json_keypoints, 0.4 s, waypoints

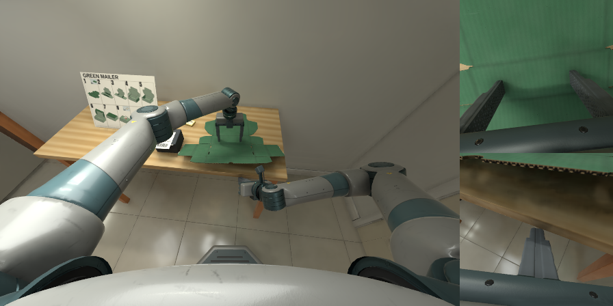R 482 -54 801, 62 34 -71, 22 -94 -26, 0. L 723 1 835, 0 0 -100, 0 -100 0, 110. Base. Head 0 52. Camera 129 -1 1470, 61 0 -79, 0 -100 0
{"right": {"points": [408.3, -94.9, 885.6, 480.3, -44.5, 803.2, 484.7, -63.3, 798.0]}, "left": {"points": [723.4, 0.6, 955.1, 723.0, -64.2, 835.1, 723.1, 65.5, 835.1]}, "base": [0.0, 0.0, 0.000], "head": [0.001, 0.907]}

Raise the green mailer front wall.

{"right": {"points": [405.9, -101.3, 881.5, 477.7, -50.9, 799.1, 482.2, -69.7, 793.9]}, "left": {"points": [720.9, 0.4, 966.5, 720.6, -64.1, 846.3, 720.6, 65.9, 846.8]}, "base": [0.5, 0.1, 0.000], "head": [-0.016, 0.906]}
